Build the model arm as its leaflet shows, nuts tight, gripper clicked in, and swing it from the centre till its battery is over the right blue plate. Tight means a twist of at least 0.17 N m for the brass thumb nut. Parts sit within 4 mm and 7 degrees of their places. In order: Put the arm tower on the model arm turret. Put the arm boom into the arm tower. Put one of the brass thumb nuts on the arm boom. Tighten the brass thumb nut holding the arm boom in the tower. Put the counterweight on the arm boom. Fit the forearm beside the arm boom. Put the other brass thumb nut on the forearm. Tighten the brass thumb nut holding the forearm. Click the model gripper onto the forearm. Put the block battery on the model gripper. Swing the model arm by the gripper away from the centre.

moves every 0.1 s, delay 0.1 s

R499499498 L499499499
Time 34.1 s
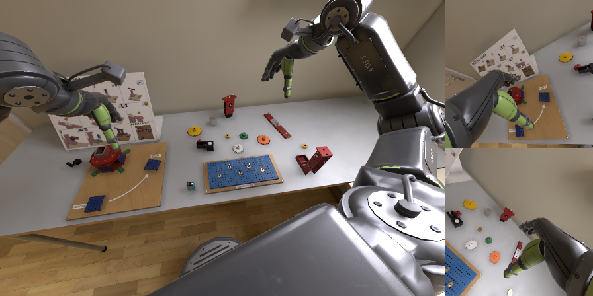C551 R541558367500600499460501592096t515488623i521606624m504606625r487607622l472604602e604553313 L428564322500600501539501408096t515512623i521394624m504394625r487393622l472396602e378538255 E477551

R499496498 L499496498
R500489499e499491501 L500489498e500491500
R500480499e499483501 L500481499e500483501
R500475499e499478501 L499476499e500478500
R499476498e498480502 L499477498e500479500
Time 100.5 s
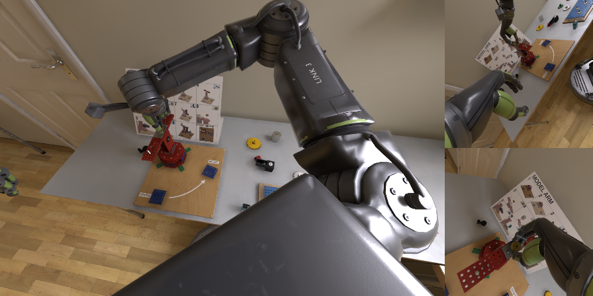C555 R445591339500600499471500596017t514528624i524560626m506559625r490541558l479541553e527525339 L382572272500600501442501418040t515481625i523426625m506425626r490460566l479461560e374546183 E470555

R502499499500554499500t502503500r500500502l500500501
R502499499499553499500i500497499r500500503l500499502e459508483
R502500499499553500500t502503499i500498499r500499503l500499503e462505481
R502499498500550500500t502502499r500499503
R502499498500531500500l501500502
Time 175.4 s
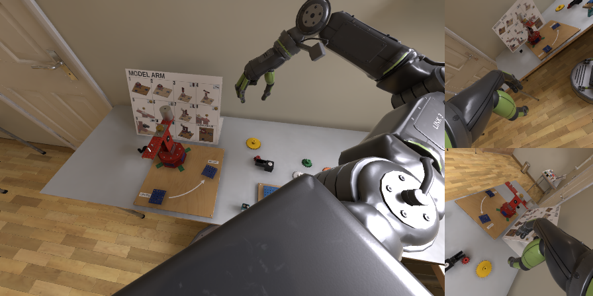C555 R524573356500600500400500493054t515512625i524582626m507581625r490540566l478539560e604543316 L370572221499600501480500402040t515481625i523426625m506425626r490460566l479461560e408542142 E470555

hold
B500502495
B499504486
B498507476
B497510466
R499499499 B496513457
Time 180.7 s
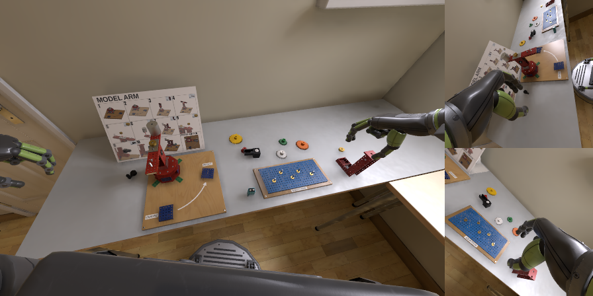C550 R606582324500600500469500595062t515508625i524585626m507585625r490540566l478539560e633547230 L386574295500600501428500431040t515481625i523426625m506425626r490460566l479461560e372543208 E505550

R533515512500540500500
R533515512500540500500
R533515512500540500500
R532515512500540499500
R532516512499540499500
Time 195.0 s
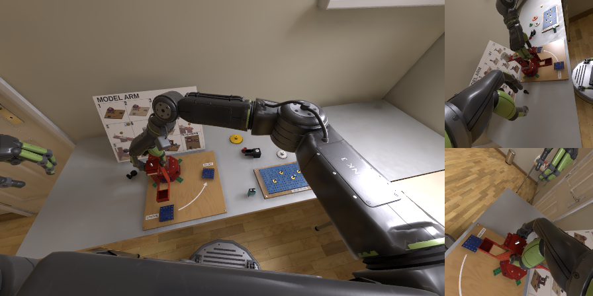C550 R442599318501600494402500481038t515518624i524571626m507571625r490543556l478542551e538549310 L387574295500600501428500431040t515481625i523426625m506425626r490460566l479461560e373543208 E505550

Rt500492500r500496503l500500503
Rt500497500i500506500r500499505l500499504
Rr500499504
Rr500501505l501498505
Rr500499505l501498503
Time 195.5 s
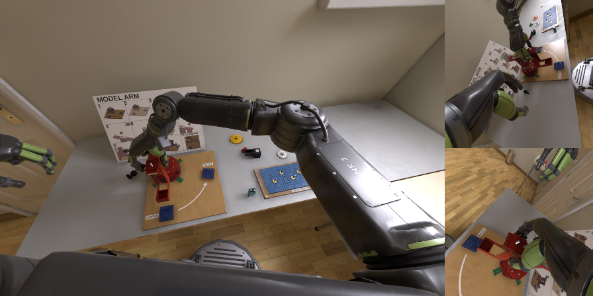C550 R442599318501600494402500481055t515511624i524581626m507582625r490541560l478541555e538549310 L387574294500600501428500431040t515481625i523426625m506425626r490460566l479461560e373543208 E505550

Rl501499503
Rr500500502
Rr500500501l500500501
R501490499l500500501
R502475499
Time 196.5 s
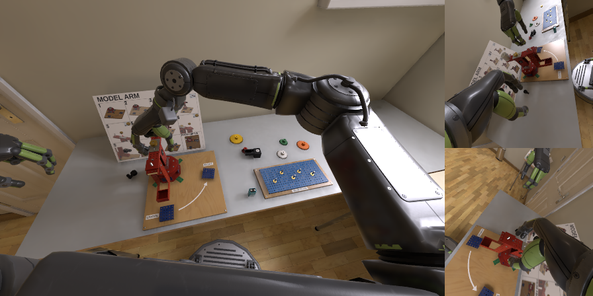C550 R455580321500600494400500494054t515512624i524581626m507582625r490540566l478539560e549537311 L387574295500600501428501431040t515481625i523426625m506425626r490460566l479461560e373544208 E505550

R566511516500521500500e564494491
R564513515500520500500e560496486
R563513515500520499500e556498482
R563513515500520499500e550499479
R564514515501520499500e549501475
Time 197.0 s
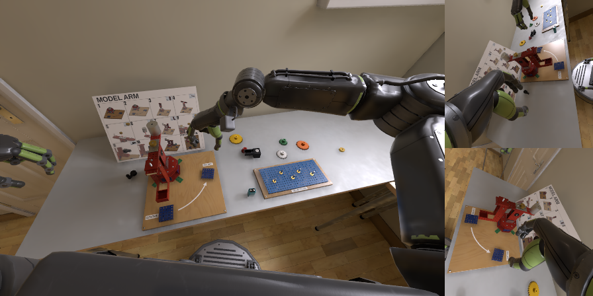C550 R489586329498600495406500533054t515512624i524581626m507582625r490540566l478539560e583534305 L386574294500600501428500431040t515481625i523426625m506425626r490460566l479461560e373543208 E505550

R564513515501520500500e546502472
R564513515500520500500
R564513515500521499500
R564514515500521499500
R564514515500520499500e529506469
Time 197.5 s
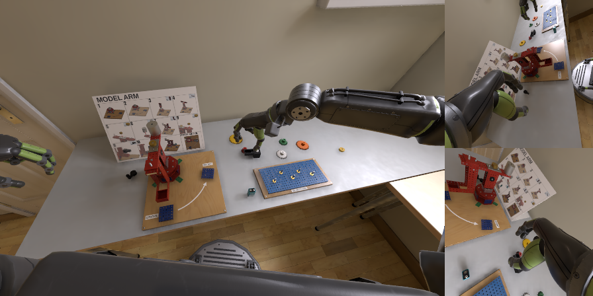C550 R524594338497600497426499567054t515512624i524581626m507582625r490540566l478539560e608537289 L386574295500600501428500431040t515481625i523426625m506425626r490460566l479461560e372544208 E505550

R564513515500520499500
R564512516501520499500
R564514516501520499500
R564514516500520499500
R564514515500521499500e511506480
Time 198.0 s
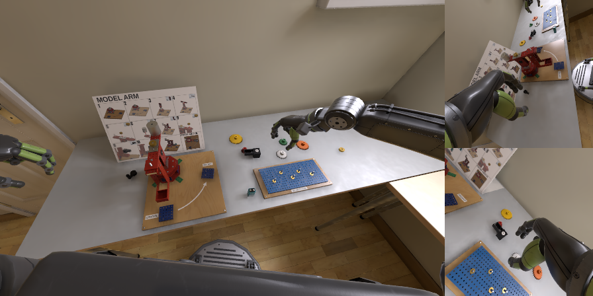C550 R559602347497600499456499590054t515512624i524581626m507582625r490540566l478539560e622542272 L386574295500600501428500431040t515481625i523426625m506425626r490460566l479461560e372544208 E505550

R564513515500521499500e509502482
R564513516500520499500
R564513516500520499500
R563513516501521499500
R564514516501521499500
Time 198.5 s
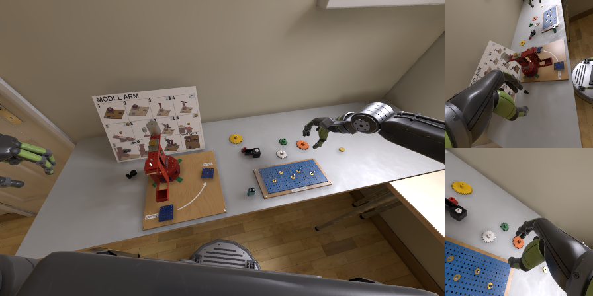C550 R594610356498600499494500600054t515512624i524581626m507582625r490540566l478539560e626545264 L386574295500600501428500431040t515481625i523426625m506425626r490460566l479461560e372544208 E505550

R563514516500520499500e498504504
R563513516500521499500e496502510
R563513516500521499500e494504514
R562514516500520499500e490508520
R561515516500520499500e487512524
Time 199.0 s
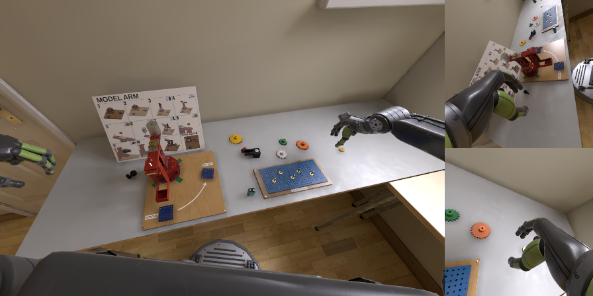C550 R629618364499600500533501594054t515512624i524581626m507582625r490540566l478539560e625548267 L386574295500600501428500431040t515481625i523426625m506425626r490460566l479461560e372543208 E505550

R553519514501517499500e484515527 Le500500501
R539527510501513499500
R523528507501508499500
R509527504500504499500
R501517502
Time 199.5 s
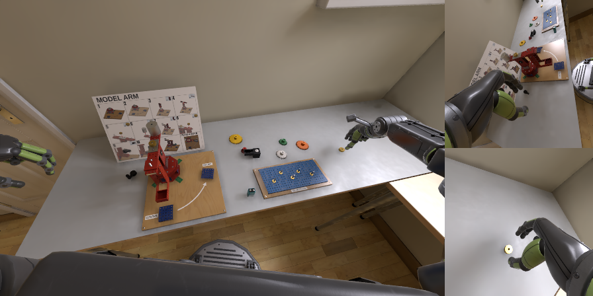C550 R651631369499600500555500584054t515512624i524581626m507582625r490540566l478539560e616557279 L386574295500600501428500431040t515481625i523426625m506425626r490460566l479461560e372543208 E505550

R499507500
hold
hold
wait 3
R499499500
hold
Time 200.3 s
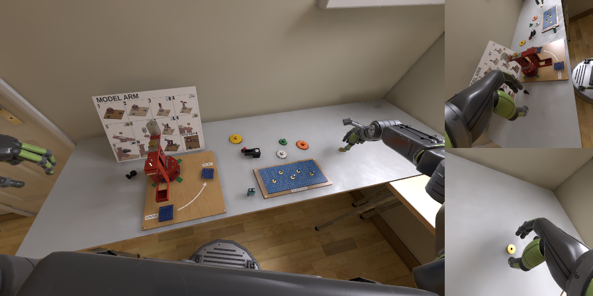C550 R651634370500600500555500583054t515512624i524581626m507582625r490540566l478539560e615560281 L386574295500600501428500431040t515481625i523426625m506425626r490460566l479461560e372544208 E505550

hold
hold
R501508498t500505500i500495500m500495500
R501516497
R500518497t500501500i500499500m499500500
R500513499500500500500t501507499i500497499m500497499r500500499l500500499
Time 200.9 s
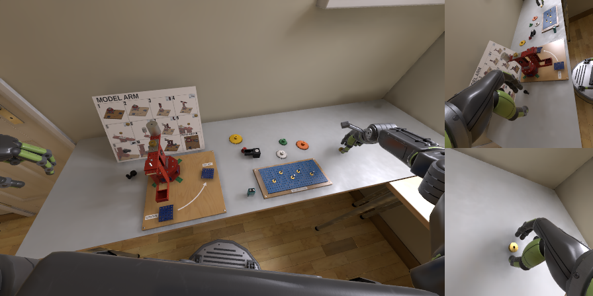C550 R651639369500600500555500583046t515516624i524577626m507578625r490540566l478539560e614562282 L386574295500600501428500431040t515481625i523426625m506425626r490460566l479461560e372544208 E505550

R500507499t501500500i500499500m500499500r499500500l501500500
Rt501508499i500495499m500495499r500500499l501500499
Rt500499500i500501500m500500501r500500501l500500501
Ri500501500
Rt499502501i500497501m500496501
Rm500495500
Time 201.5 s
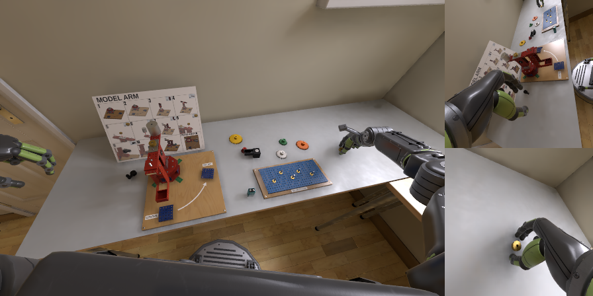C550 R651642369500600500555500583042t515519624i524576625m506576626r490540566l478539560e612565283 L386574295500600501428500431040t515481625i523426625m506425626r490460566l479461560e372544208 E505550

Ri500495500m500494500
Rt500505500i500494500m500494500
Rt500505500i500494500m500495500
Rt500505500i500494500m500494500
Rt500505500i500494500m500494500
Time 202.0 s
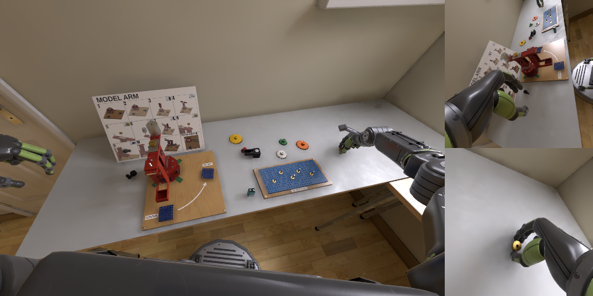C550 R651642369500600500555500583026t515526625i524567626m506567626r490540566l478539560e612565283 L386574295500600501428500431040t515481625i523426625m506425626r490460566l479461560e372544208 E505550

Rt500505500i500494500m500494500
Rt500505500i500494500m500494500
Rt500503499i500497499m500498499
Rt501510497i499495498m500496497r500500498l501500498
Rt502517494i499493497m500493496r500500497
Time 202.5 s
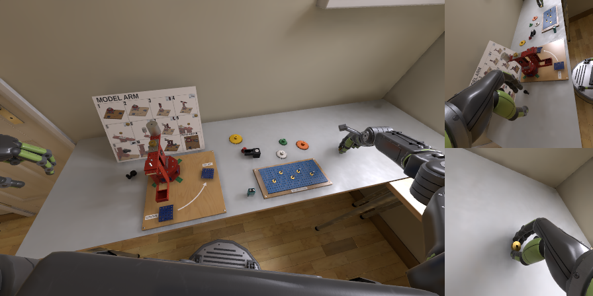C550 R651642369500600500555500583018t515528625i524561626m506562626r490540566l478539560e612565283 L386574295500600501428500431040t515481625i523426625m506425626r490460566l479461560e372544208 E505550

Rt502519494i498492497m499492496r500500497l501500497
R500499500i498491497m499491497r500500497l501500497
Rt501517495r500500497
Rr500500497l501500498
Rr500500497l500500498
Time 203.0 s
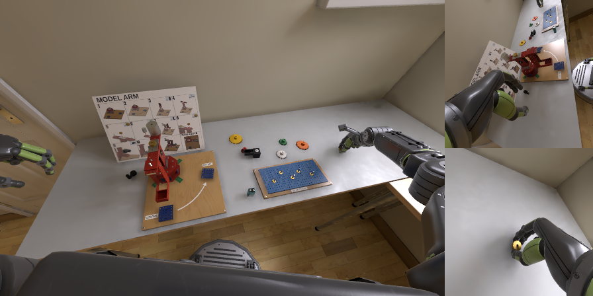C550 R651642369500600500555500583016t515530624i524561625m506561625r490540561l479539556e612565283 L386574295500600501428500431040t515481625i523426625m506425626r490460566l479461560e372544208 E505550

R500497499
R496485497r500501497l500500498
R492472494
R483467488e522467479
R475469482r499501499l500501499e522470474
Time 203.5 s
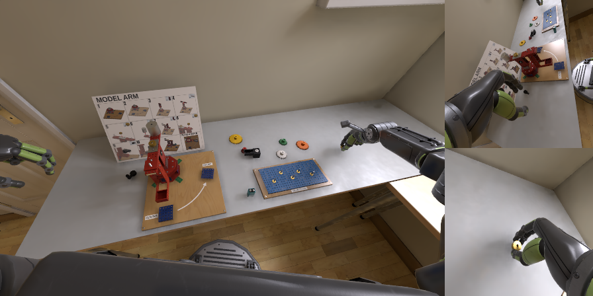C551 R648634367500600500555500583016t515530624i524561625m506561625r491541558l479539553e616560279 L386574295500600501428500431040t515481625i523426625m506425626r490460566l479461560e372544208 E505550

R472470480e519476472
R471470480
R471470481r500501499l500501499
R472471481
R472470482
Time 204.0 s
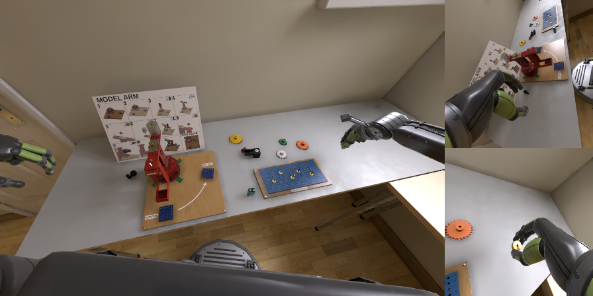C550 R633619357500600501556499583016t515530624i524561625m506561625r490542557l478541552e626547265 L386574295500600501428500431040t515481625i523426625m506425626r490460566l479461560e372544208 E505550

R471470482
R472471481
R472471481
R472470481
R472470482
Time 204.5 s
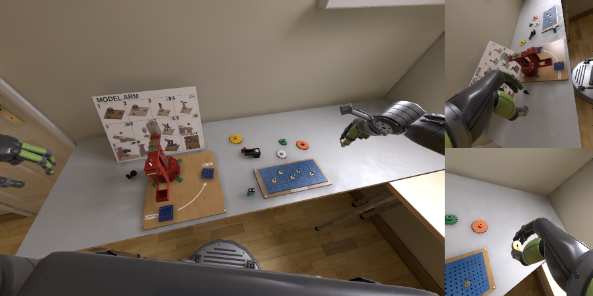C550 R617603347500600501556499583016t515530624i524561625m506561625r490542556l478541551e629544255 L386574295500600501428500431040t515481625i523426625m506425626r490460566l479461560e372544208 E505550

R472471482
R472471482e500490496
R471471482
R471471482
R473472482
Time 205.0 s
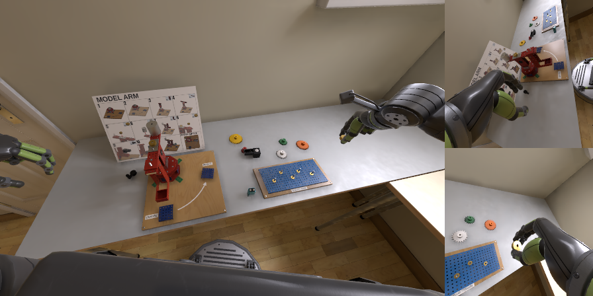C550 R602587338500600501556500583016t515530624i524561625m506561625r490542556l478541551e630539252 L386574295500600501428500431040t515481625i523426625m506425626r490460566l479461560e372544208 E505550

R475474484
R481480488
R487486492499499500500
R491491495
R494494496
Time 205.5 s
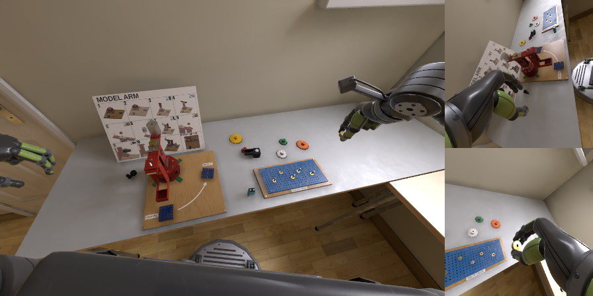C550 R591576331500600500555500583016t515530624i524561625m506561625r490542556l478541551e629536253 L386574295500600501428500431040t515481625i523426625m506425626r490460566l479461560e372544208 E505550

R497496498
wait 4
R501500500
hold
R501500500
hold
R501500500
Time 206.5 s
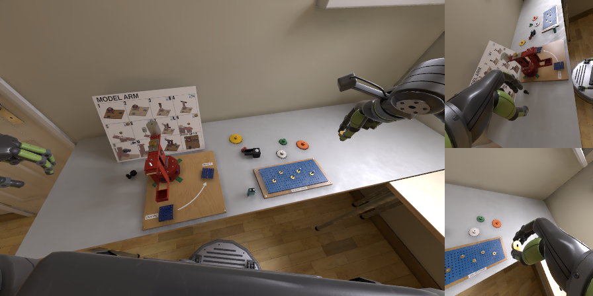C550 R590575330500600500555500584016t515530624i524561625m506561625r490542556l478541551e629535253 L386574295500600501428500431040t515481625i523426625m506425626r490460566l479461560e372544208 E505550

hold
B500501501
B497507508
B491519521
B484533536
B479543547
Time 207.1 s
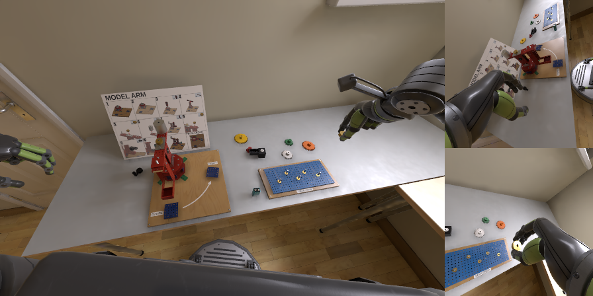C551 R589576330499600499555501584016t515530624i524561625m506561625r490542556l478541551e628535251 L385573294499600500428499431040t515481625i523426625m506425626r490460566l479461560e371543209 E505550

B475549554
B475550555
B476547552
B481538543
B486527531
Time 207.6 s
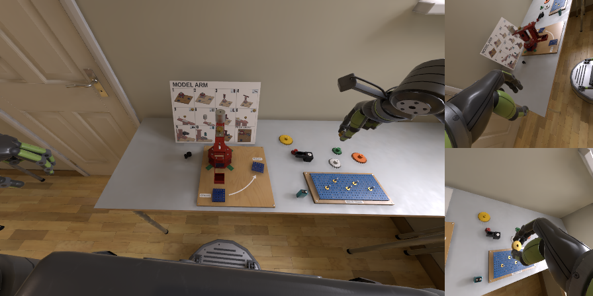C550 R591575330500600500555500584016t515530624i524561625m506561625r490542556l478541551e634535252 L386574295500600501428501431040t515481625i523426625m506425626r490460566l479461560e376544211 E505550

B493514517
hold
Rt500517495i498490497r500501499l500501500
hold
hold
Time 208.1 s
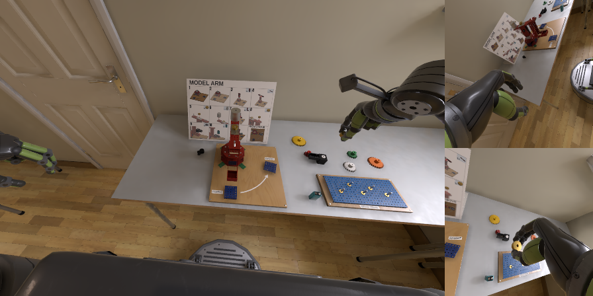C550 R591576330499600500555501583016t514530624i523561625m506561626r490542556l478541551e629536253 L387573295500600501428500431040t515481625i523426625m506425626r490460566l479461560e372543208 E505550

hold
hold
hold
hold
R501499500500499500500t503517495i499491497 L503499501i500499500
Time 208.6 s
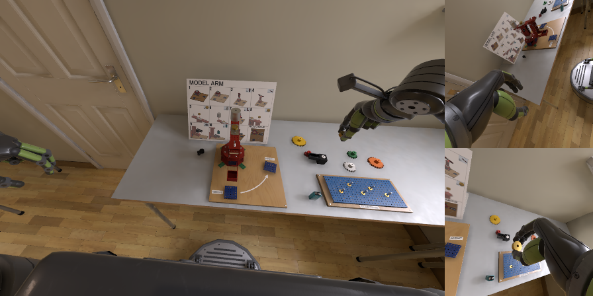C550 R590575330500600500555500584016t513530624i523560625m506561626r490543556l478542551e629535254 L386574295500600501428501431040t515481625i523426625m506425626r490460566l479461560e373544208 E505550

R496491500500494500500 L507500505499499499500t500510500i500490500m500490500
R490484501500487500500 L512501510497499497500
R480490501500475500500 L519501516495498495500
R472500502500465500500 L525502521494497494500
R469505502500460500500 L530503524493497493500
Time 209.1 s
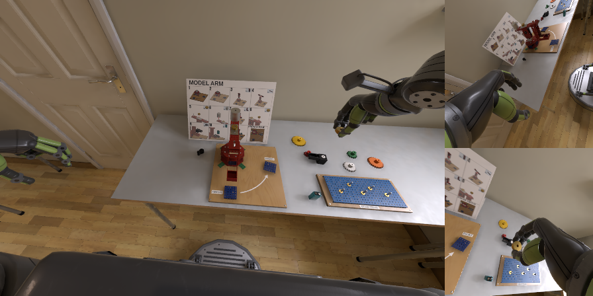C550 R583571330500600500529500596016t514530624i524560625m506561626r490543556l478542551e629535253 L393574300506600495430501429059t515490625i523416625m506416626r490460566l479461560e370543213 E505550

R468505502501458500500 L533503527492497492500
R468505502501458501500e499501503 L534503527492497491500
R468505502500459501500e498498508 L534504527493497491500
R468505501500459501500 L533504526493497491500
R467505501501458501500t504517495m500491496 L533504526493496491500
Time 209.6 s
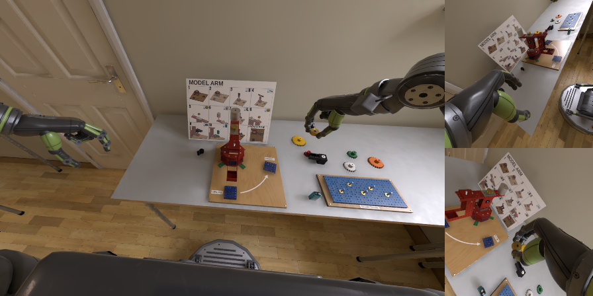C550 R566574331500600500454500589016t514530624i524560625m506561626r490543556l478542551e629536254 L411576314522596481434501425060t515491625i523416625m506416626r490460566l479461560e365543232 E505550

R468505502501458501500 L533503526493496492500
R468505502500459501500 L533503526493497492500
R468505501500458501500 L534504526493497491500
R468505501500458501500e477502541 L533504526494496491500
R468505501500459501500e473503542 L533504525494496491500
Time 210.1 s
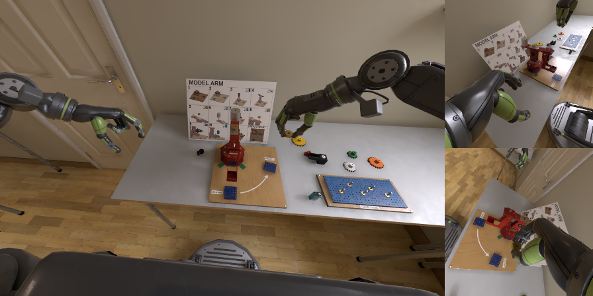C551 R548577332498600500404498529016t516530624i524560625m506560625r490543556l478542551e622537270 L430579328539587470439500421060t515491625i523416625m506416626r490460566l479461560e366547254 E505550

R468504500500459501500e467505544 L533503524494497490500
R468504500500459501500e462505543 L533503524494497490500
R468505501500459500500e456505542 L533504525494496491500
R468504501500459500500e450503540 L533504524494496491500
R468504501500459500500e445502536 L534504524494496490500
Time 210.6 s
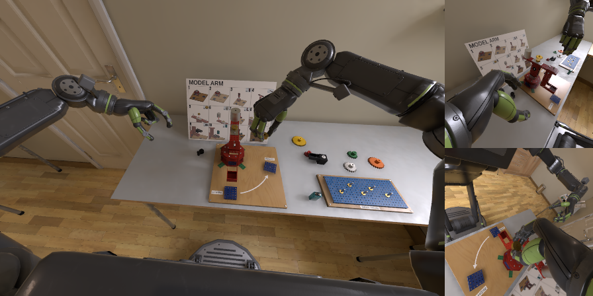C551 R530580333498600497412497453016t516530624i524560625m506560625r490543556l478542551e603539293 L449581342555574462444500417060t515491625i523416625m506415626r490460566l479461560e372553272 E505550

R468504501500459500500e441503532 L534504524494496490500e518509531
R469504500500460500500e438503527 L534504524494497491500
R472504500500463500500e440500520 L534503525495496491500
R477505500500469500500t501518495m500493497 L535505524495496490500
R484507499500479500500 L534503524495496490500
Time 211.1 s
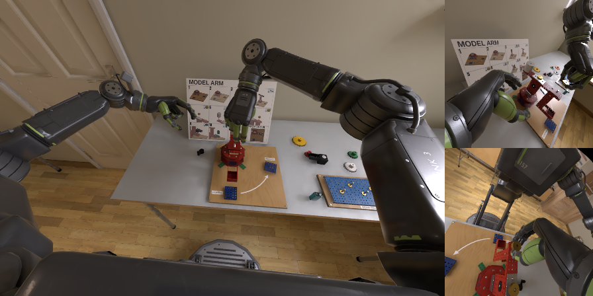C551 R513582334500600495466496406016t516530624i524560625m506560625r490543556l478542551e573540308 L468583356570558458449500414060t515491625i523416625m506415626r490460566l479461560e382558288 E505550

R492511499500488500500 L535503524495496490500
R498507499501495500500 L535504524495496490500
L535505524495496490500
L534504523495497490500
R501499498500500500500 L532504522496497491500
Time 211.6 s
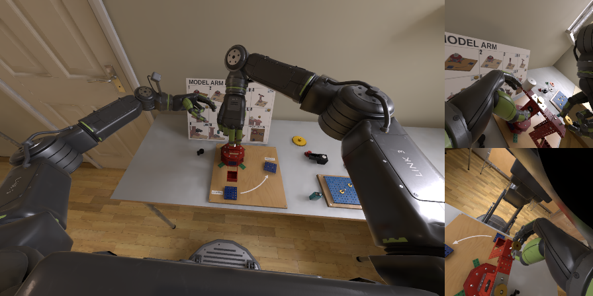C551 R509586334500600496482496402016t515530624i524560625m506561625r490543556l478542551e562542310 L487584370582538458454500411060t515491625i523416625m506415626r490460566l479461560e397568301 E505550

L526502517497497493500
L519502512497497494500
L512501507498498496500
L509500504499499498500
L508499504500499498500
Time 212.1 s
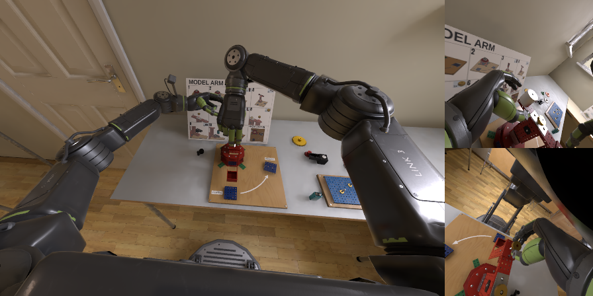C551 R509586334501600496482496402016t515530624i524560625m506561625r490543556l478542551e562542310 L497586378587526459458500409060t515491625i523416625m506415626r490460566l479461560e410574307 E505550

R501499499 L507500503500499498500
L504499502
L502499500
hold
Ri498490497 L501499498
hold
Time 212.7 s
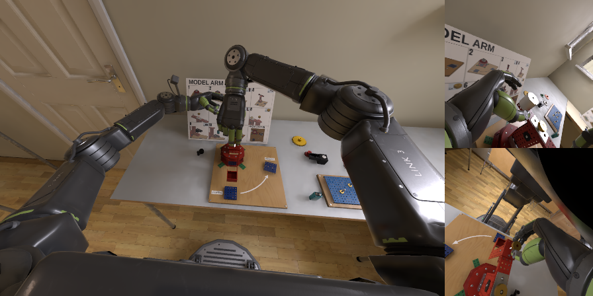C551 R509586334501600496482496402016t515530624i524560625m506561625r490543556l478542551e562542310 L499586379588524460458501409060t515491625i523416625m506415626r490460566l479461560e414575308 E505550

hold
R501499498 L501498497
hold
R501498497
L502499498
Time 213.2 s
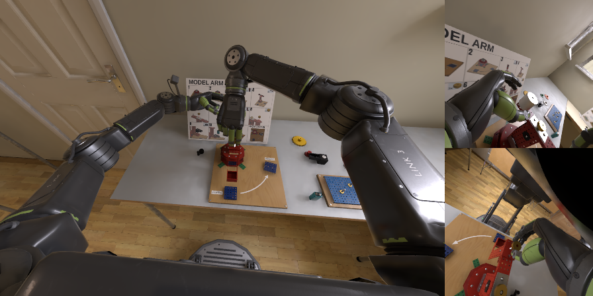C551 R509586334501600496482496402016t515530624i524560626m506561625r490543556l478542551e562542310 L499586379588524460459501409060t515491625i523416625m506415626r490460566l479461560e413575308 E505550

hold
hold
L509500495t500497500i500502500m500502500
R501499499 L518502492t501483498i500508499m500509498r500500498l500500498
L521504490t501495500i500503500m500503500r500500499l501500500
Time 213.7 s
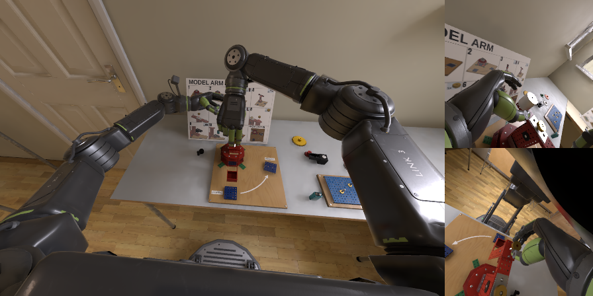C551 R509586334501600496482496402016t515530624i524560626m506561625r490543556l478542551e563542310 L501586379588524460459501409059t515490625i523416625m506416626r490460566l479461560e414575308 E505550

L520504490t501481497i500510499m500510498r500500498l500500498
L517502491t500507501i500498501m500497501r500500501l500500501
L513501493t499508500i500497500
L507501495t499513500
L503500497t500505500
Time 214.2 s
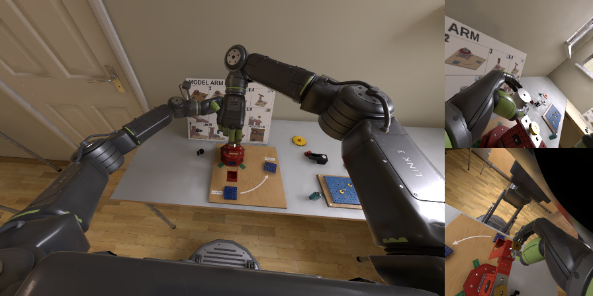C551 R509586334501600496482496402016t515530624i524560626m506561625r490543556l478542551e562542310 L510588374588524460458501409047t515483625i523421626m506420625r490460565l479461559e416577308 E505550

hold
hold
Lt500494500i500505500m500505500
hold
Lt500494500i500505500m500505500
Lt500496500i500504500m500505500
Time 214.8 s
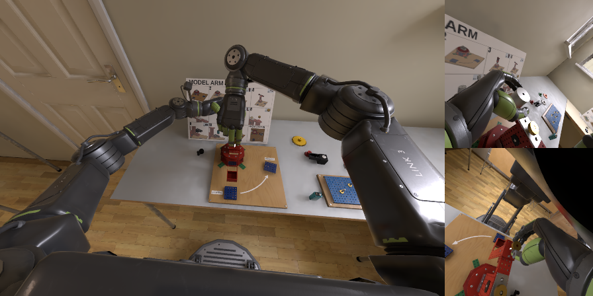C551 R509586334501600496482496402016t515530624i524560626m506561625r490543556l478542551e562542310 L511589374588524460458501409045t515483624i523423625m506423625r490460566l478461559e416578308 E505550

Lt500496500i500504500m500505500
Lt500496500i500504500m500505500
Lt500496500i500504500m500505500
Lt500496500i500504500m500500499
Lt500497499i500501500m500502499
Lt501490498i500504499m500506498r500500498l500500498
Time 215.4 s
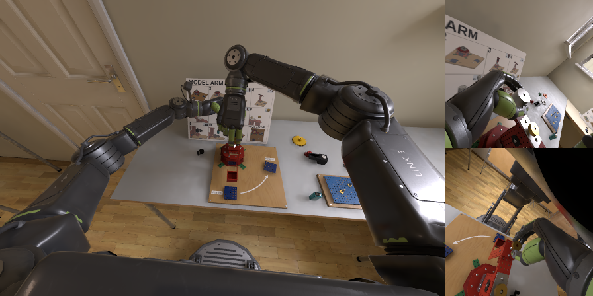C551 R509586334501600496482496402016t515530624i524560626m506561625r490543556l478542551e562542310 L511589374588524460459501409035t515478625i524429625m506428625r490460566l478461559e416578308 E505550

Lt501483495i499508498m500510497r500500497l501500497
Lt501481495i499509498m500510497r500500497
Lt501480495i499510498m500511497r500500497l501499497
Lt501481495r500500497
Rt503518494i497489496m501493497 Lr500500497l500499498
Li499509498r500500497l500500498
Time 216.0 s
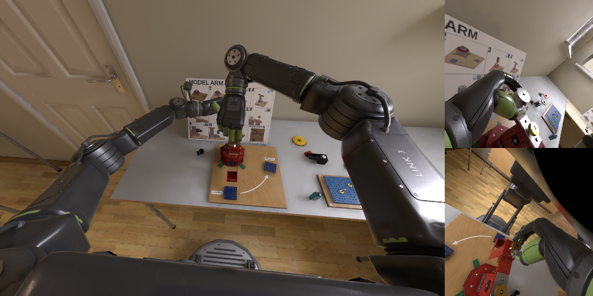C551 R509586334501600496482496402016t515530624i524560626m506561625r490543556l478542551e562542310 L511589374588524460458501409032t515477624i524430625m507430625r490460561l479460555e416578308 E505550

hold
Lr500499497l500499498
L501498499
hold
L502499499t502481495m499510497r499499499l500499499
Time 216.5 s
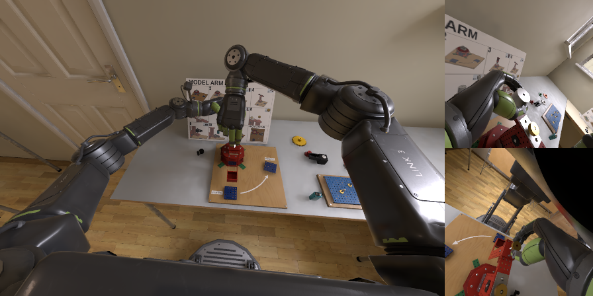C551 R509586334501600496482496402016t516529624i523561626m507561625r490543556l478542551e562542310 L511589374588524460458501409032t515477624i524430625m507430625r490459557l479459552e416578308 E505550

Ri499490496m499494497 L503499499
L503498498
Rt501515495i499491497m499494498 L503498498r500498499
Ri498491497m500494498
hold
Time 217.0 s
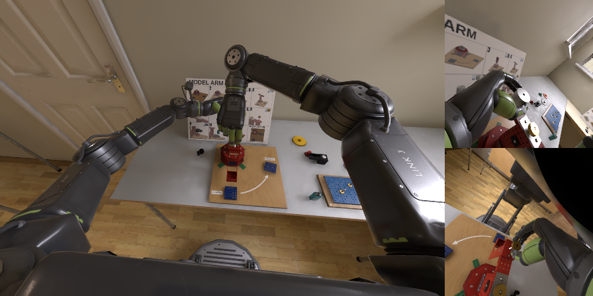C551 R509586334501600496482496402016t515530624i524561625m506561625r490543556l478542551e562542310 L512589374588524460458501409032t515477624i524430625m506430625r490457556l478458551e417578308 E505550

hold
R502502498500500502500
R503505498500500503500
hold
R502500499500500501500
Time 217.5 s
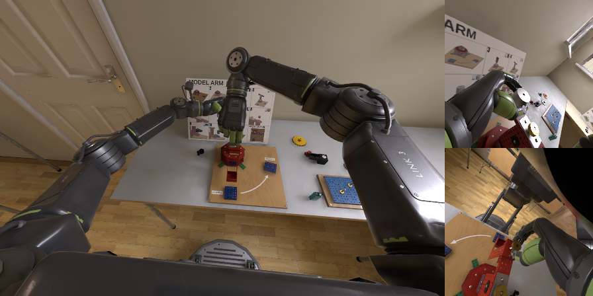C551 R510587334498600495482495402016t515530624i524561625m507561625r490543556l478542551e564543310 L512589374588524460458501409032t515477624i524430625m506430625r490457556l478458551e417578308 E505550

hold
hold
R500499499
R500498499500500501500
hold
R501499499
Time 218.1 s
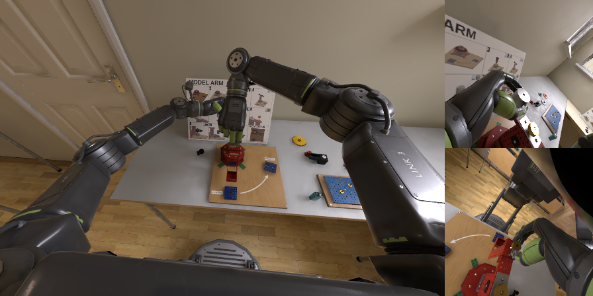C551 R509587334497600495482495402016t515530624i524561625m507561625r490543556l478542551e564543310 L512589374588524460458501409032t515477624i524430625m506430625r490457556l478458551e417578308 E505550

hold
hold
R501500498
R501502498501500500500
R502504498
R502504498
